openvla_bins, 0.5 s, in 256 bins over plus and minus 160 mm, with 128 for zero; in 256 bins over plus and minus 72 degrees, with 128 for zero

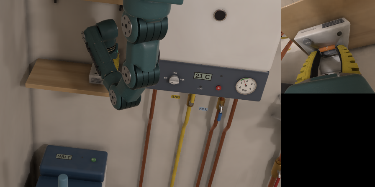R -138 -112 1809, -7 53 85, -99 -11 -1, 53. Camera 2131, 10 -81 -57

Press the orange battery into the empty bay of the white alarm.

129 120 122 128 128 128 144
